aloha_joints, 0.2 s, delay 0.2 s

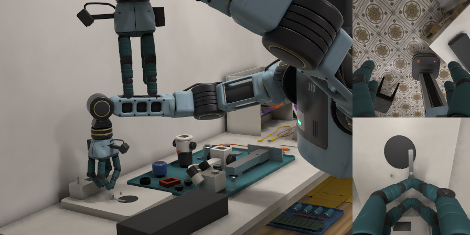R joints 65 41 -55 59 65 -95 -38, 585 -371 64, 1 0 -100, 66 75 0, 0, tips 19 -3 130, 19 6 131, -19 5 131, -19 -5 130. L joints 133 34 -102 65 -62 115 -56, 495 237 430, 0 0 -100, 0 -100 0, 112, tips 19 66 131, 19 -66 131, -19 -66 131, -19 66 131. Torso joints 621. Base. Camera 526 1186 567, -9 -97 -20, -99 11 -5
[2.315, 0.591, -1.788, 1.134, -1.087, 2.013, -0.986, 1.00, 0.019, 0.066, 0.131, 0.019, -0.066, 0.131, -0.019, -0.066, 0.131, -0.019, 0.066, 0.131, 1.139, 0.723, -0.962, 1.026, 1.130, -1.650, -0.666, 0.00, 0.019, -0.003, 0.130, 0.019, 0.006, 0.131, -0.019, 0.005, 0.131, -0.019, -0.005, 0.130, 0.621, 0.000, 0.000, 0.000]

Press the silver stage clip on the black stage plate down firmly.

[2.313, 0.588, -1.788, 1.130, -1.087, 2.012, -0.987, 1.00, 0.019, 0.066, 0.131, 0.019, -0.066, 0.131, -0.019, -0.066, 0.131, -0.019, 0.066, 0.131, 1.118, 0.697, -0.967, 0.977, 1.121, -1.610, -0.686, 0.00, 0.019, 0.022, 0.113, 0.019, -0.032, 0.101, -0.019, -0.032, 0.101, -0.019, 0.031, 0.101, 0.621, 0.000, 0.000, 0.000]
